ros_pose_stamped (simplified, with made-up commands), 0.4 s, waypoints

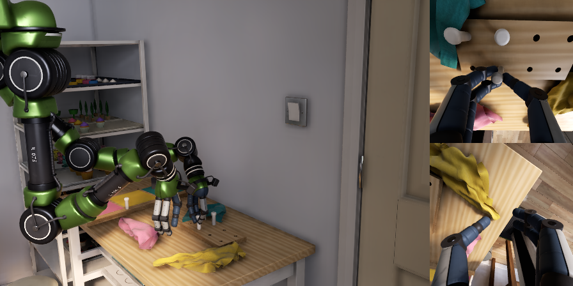R 339 -366 923, 0 0 -100, -84 -54 0, 38, tips 0 -28 145, 12 27 146, -12 27 147. L 549 -197 833, 0 0 -100, -9 -100 0, 1, tips 0 8 145, 12 -14 147, -12 -6 145. Base. Camera -204 -1303 1383, 59 78 -21, 80 -60 -3
right_pose: {position: {x: 0.3389, y: -0.3661, z: 0.9235}, orientation: {x: 0.877, y: -0.480, z: -0.002, w: 0.001}}
right_gripper: {position: 0.0381}
right_thumb: {thumb_x: 0.0000, thumb_y: -0.0280, thumb_z: 0.1454}
right_index: {index_x: 0.0115, index_y: 0.0273, index_z: 0.1462}
right_middle: {middle_x: -0.0115, middle_y: 0.0272, middle_z: 0.1465}
left_pose: {position: {x: 0.5489, y: -0.1971, z: 0.8334}, orientation: {x: -0.999, y: 0.047, z: 0.000, w: 0.002}}
left_gripper: {position: 0.0008}
left_thumb: {thumb_x: 0.0000, thumb_y: 0.0079, thumb_z: 0.1448}
left_index: {index_x: 0.0115, index_y: -0.0143, index_z: 0.1467}
left_middle: {middle_x: -0.0115, middle_y: -0.0058, middle_z: 0.1451}
base: {forward: 0.0000, left: 0.0000, turn_left: 0.000}

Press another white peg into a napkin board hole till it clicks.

right_pose: {position: {x: 0.3388, y: -0.3661, z: 0.9236}, orientation: {x: 0.877, y: -0.480, z: -0.002, w: 0.001}}
right_thumb: {thumb_x: 0.0000, thumb_y: -0.0279, thumb_z: 0.1454}
right_index: {index_x: 0.0115, index_y: 0.0272, index_z: 0.1462}
right_middle: {middle_x: -0.0115, middle_y: 0.0265, middle_z: 0.1466}
left_pose: {position: {x: 0.5490, y: -0.1978, z: 0.8574}, orientation: {x: -0.999, y: 0.047, z: 0.000, w: 0.002}}
left_gripper: {position: 0.0000}
left_thumb: {thumb_x: 0.0000, thumb_y: 0.0018, thumb_z: 0.1427}
left_index: {index_x: 0.0115, index_y: -0.0063, index_z: 0.1436}
left_middle: {middle_x: -0.0115, middle_y: -0.0041, middle_z: 0.1444}
base: {forward: -0.0001, left: 0.0000, turn_left: 0.000}
